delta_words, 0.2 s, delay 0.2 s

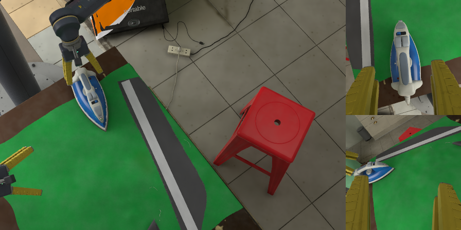R -369 1554 401, 72 55 43, 20 43 -88, 110. L -251 1662 789, 19 89 -41, -90 0 -43, 94. Camera 1818, 4 93 36, 100 -5 0

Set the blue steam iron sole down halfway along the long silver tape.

R right 0 L right 11 down 53 near 25 tipnear 1 close 30
